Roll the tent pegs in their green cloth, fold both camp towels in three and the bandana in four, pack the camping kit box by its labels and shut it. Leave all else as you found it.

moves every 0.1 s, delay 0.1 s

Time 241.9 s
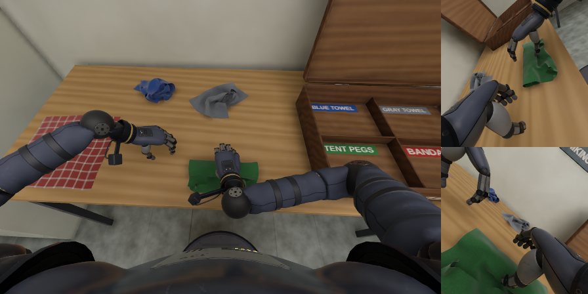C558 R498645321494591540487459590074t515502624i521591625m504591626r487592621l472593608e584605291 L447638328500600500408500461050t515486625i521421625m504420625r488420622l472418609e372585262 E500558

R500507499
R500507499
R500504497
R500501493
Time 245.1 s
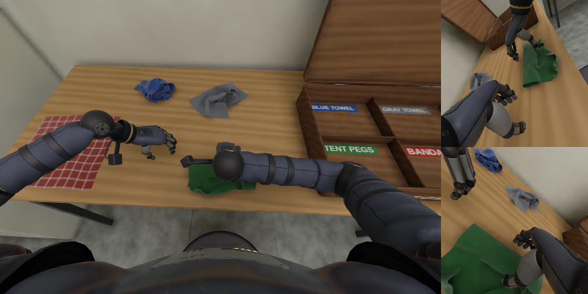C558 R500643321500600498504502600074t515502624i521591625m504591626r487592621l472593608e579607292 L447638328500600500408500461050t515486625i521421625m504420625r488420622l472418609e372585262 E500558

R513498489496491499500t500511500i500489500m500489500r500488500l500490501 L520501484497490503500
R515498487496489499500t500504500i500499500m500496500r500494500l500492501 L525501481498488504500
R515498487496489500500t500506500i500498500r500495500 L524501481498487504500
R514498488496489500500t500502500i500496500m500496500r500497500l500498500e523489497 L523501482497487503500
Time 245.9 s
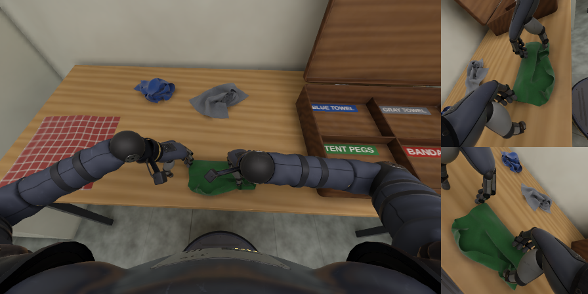C558 R512641310505599487473514595052t515513624i521581625m504581625r487580621l472582609e597600288 L466640313491599490429487431050t515486625i521421625m504420625r488420622l472418609e381598265 E500558

R514498488496490499500t500501500i500499500 L523501482497488504500
R514498488496490500500t500504500i500496500m500497500 L523502482497488503500
R513499488496490500500t500498500i500499500m500499500 L522503483497489503500
R508503492497494499500i500501500 L514505489498493502500
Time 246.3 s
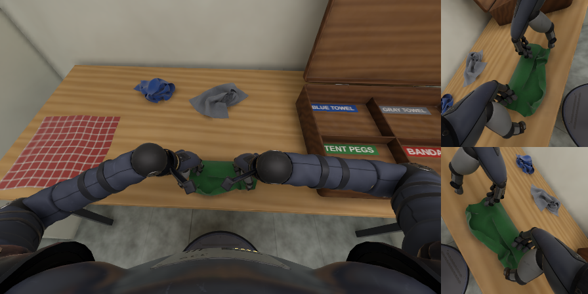C558 R518640304508598482459520589047t515517624i521578625m504579625r487580621l472582609e606595285 L476640305489598484443480420050t515486625i521421625m504420625r488420622l472418609e393608269 E500558

R503508497 L505509496
R500511499i500501500 L499511499
R499511500500500500500 L499511500
R500511500 L500511500
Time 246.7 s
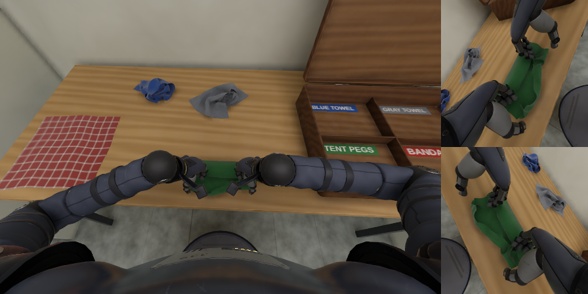C558 R519645303509598481457521588050t515515624i521579625m504579626r487580621l472582609e607596283 L477645303489598483445479419050t515486625i521421625m504420625r488420622l472418609e394610267 E500558

R501511499 L500511499
R500510499 L500510499
R500509499 L499509499500500501500
R501505496499500500500 L497506496499500501500
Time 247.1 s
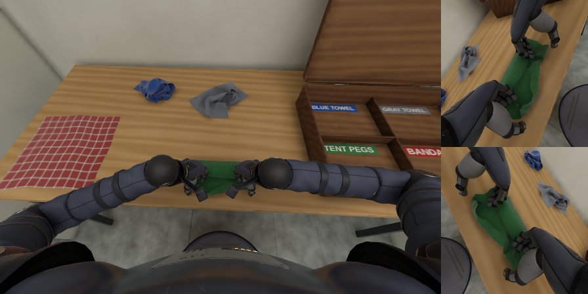C558 R519649303509598481457521588050t515515624i521579625m504579626r487580621l472582609e606597281 L477649303488598483445479419050t515486625i521421625m504420625r488420622l472418609e394611265 E500558

R503502493497500499500 L496501493498500502500
R503500492497500498500 L495499492497500502500
R503499493497500498500 L495499492497500502500
R503499492496500499500 L495499492497500502500
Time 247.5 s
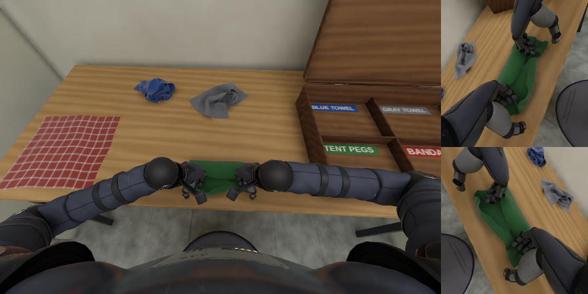C558 R520649300511597477458526587050t515515624i521579625m504579626r487580621l472582609e607598281 L475649300485597479446474420050t515486625i521421625m504420625r488420622l472418609e393610265 E500558

R503499492497500499500 L495499491497500502500
R504499492497500498500e501497503 L495499491497500502500
R504499492496500498500 L495499491496500502500
R503499492496500498500 L495499492496500502500
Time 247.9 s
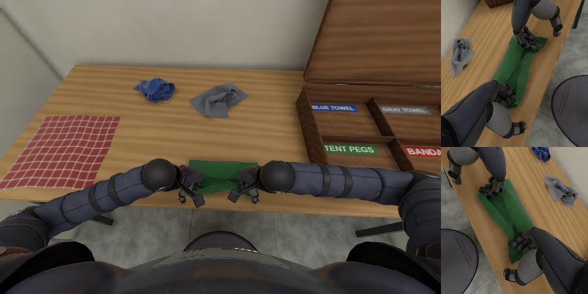C558 R522649296514595472459531586050t515515624i521580625m504579626r487580621l472582609e607596282 L472649296483595474447469421050t515486625i521421625m504420625r488420622l472418609e392610264 E500558

R503499492497500498500 L495499492497500502500
R503499491497500498500 L495499491497500502500
R504499490496500498500 L495499491496500503500
R504499490495500498500 L495499492496500503500
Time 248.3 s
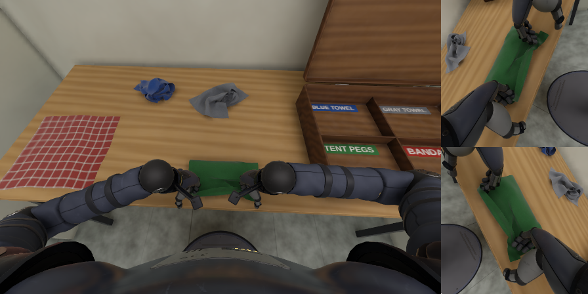C558 R524648292516593467460537584050t515515624i521579625m504579626r487580621l472582609e607596281 L470648292479593469448463423050t515486625i521421625m504420625r488420622l472418609e392610264 E500558

R504499491496500498500 L495499492496500503500
R504499491496500498500 L495500492496500503500
R504499490496500498500 L495500491496500503500
R504499490496500498500 L495499491496500502500
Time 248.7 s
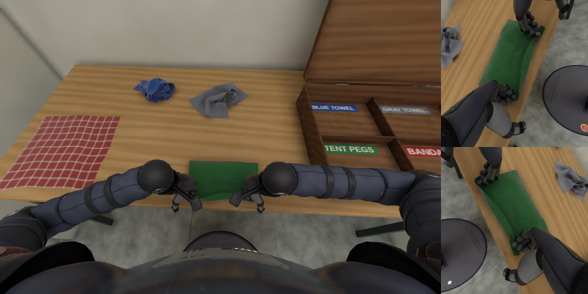C558 R526648288519590461461543581050t515515624i521579625m504579626r487580621l472582609e608596281 L468648288476590464450456425050t515486625i521421625m504420625r488420622l472418609e392609264 E500558

R504499491496500498500 L494498492497500502500
R504494496497500499500 L494493497498500502500
R505488501498500499500 L495488502498500501500
R505485503498500499500 L495486505498500501500
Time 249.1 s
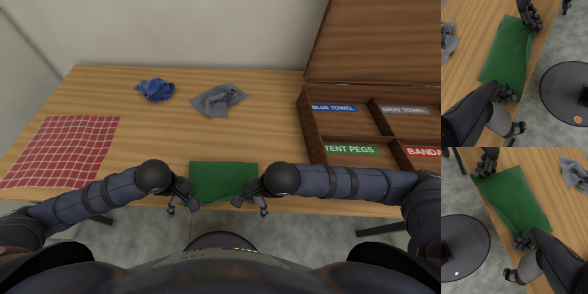C558 R528645285521588457462548579050t515515624i521579625m504579626r487580621l472582609e608595281 L465645286474588461451453427050t515486625i521421625m504420625r488420622l472418609e391608265 E500558

R505485503 L495485505
R505486503498500499500 L495485504499500501500e498493510
R505486503 L495487503e499493508
R503491502 L497492503499500501500e500496505
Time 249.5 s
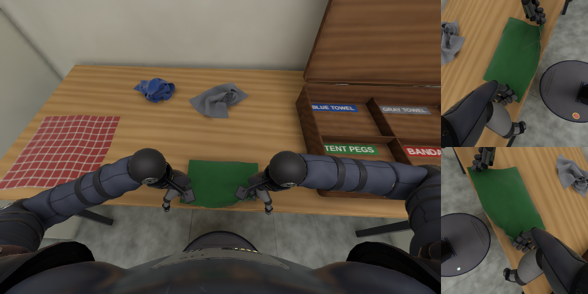C558 R530639287522587455462550578050t515515624i521579625m504579626r487580621l472582609e610592283 L463639288472587459451451428050t515486625i521421625m504420625r488420622l472418609e390606268 E500558

hold
hold
hold
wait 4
R492499508503504501500t500492500i500508500m500508500r500508500l500508500 L496497507503503497500
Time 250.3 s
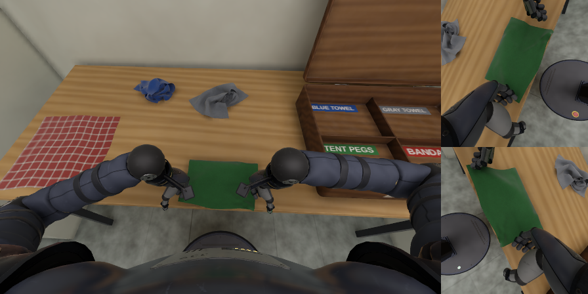C558 R530638287522587455462550578050t515515624i521579625m504579626r487580621l472582609e610592283 L463638288472587459452450428050t515486625i521421625m504420625r488420622l472418609e390606269 E500558

R484497517507508502500t500486500i500514500m500514500r500514500l501511499 L491495515505507495500
R481496521508509503500 L488495519506508494500
R481496522508509503500l500505498 L488495519507507494500
R482497521509509502500 L489495518507507495500
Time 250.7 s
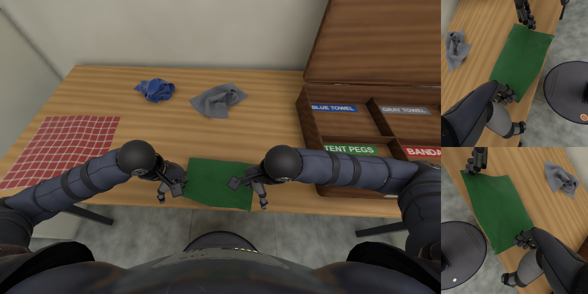C558 R524637294514591461470541586076t515502624i521593626m504592626r487593621l473593608e604595287 L459637295475591468442459430050t515486625i521421625m504420625r488420622l472418609e383599266 E500558

R483497520509509502500 L490495518506507495500
R482497520508509503500e484504511 L490495519506507494500
R482497521508509503500 L489496519507508494500
R483501519508508502500 L489500520506509493500
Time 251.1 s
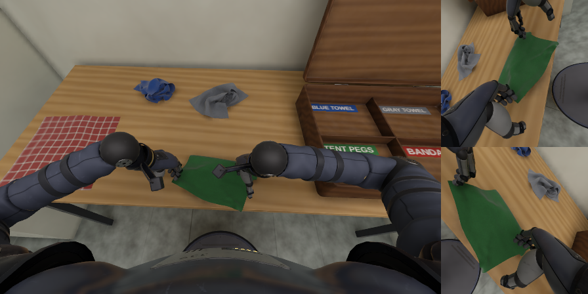C558 R515636304506596472481529594078t515501624i521593626m504593626r487594621l473591608e596597292 L455634304479596480431471433050t515486625i521421625m504420625r488420622l472418609e376593262 E500558

R484505516508507501500 L489503521505510493500
R485508515508506500500 L489504521505511493500
R485508516508507500500 L488504522505511492500
R485508516508507501500 L488504522504511492500
